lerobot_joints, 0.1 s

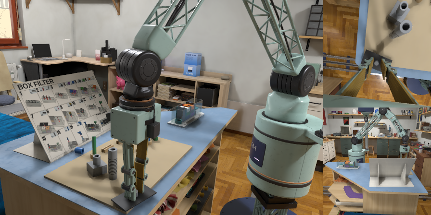R joints -30 45 99 0 37 65, 726 405 42, 0 0 -100, -58 -82 0, 30. Torso joints 31. Base. Camera 751 1014 465, -14 -95 -29, -99 13 6
{"j1.pos": -30.2, "j2.pos": 44.6, "j3.pos": 98.7, "j4.pos": -0.1, "j5.pos": 36.7, "j6.pos": 65.4, "grip.pos": 17, "t1.pos": 30.9, "forward.pos": 0.0, "left.pos": 0.0, "turn_left.pos": 0.0}

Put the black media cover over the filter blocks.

{"j1.pos": -30.2, "j2.pos": 44.6, "j3.pos": 98.7, "j4.pos": -0.1, "j5.pos": 36.7, "j6.pos": 65.4, "grip.pos": 3, "t1.pos": 30.9, "forward.pos": 0.0, "left.pos": 0.1, "turn_left.pos": 0.0}
